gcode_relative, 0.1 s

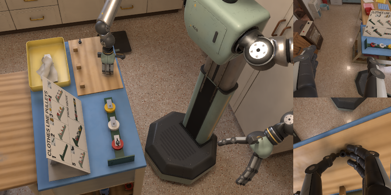R 377 -408 31, 1 -1 -100, 57 82 0, 33, tips 0 -24 145, 23 20 145, 0 27 147, -23 20 146. L 393 474 467, 72 -15 -68, -27 -96 -8, 126, tips 0 76 145, 23 -74 147, 0 -74 147, -23 -74 147. Base. Camera 912 602 1431, -36 -43 -83, -82 56 7

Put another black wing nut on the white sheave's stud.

T1 G91 G1 X0.0 Y0.0 Z0.0 A0.0 B0.0 C0.0 S18.4
T1 M100 (middle) 0.0 1.4 0.8
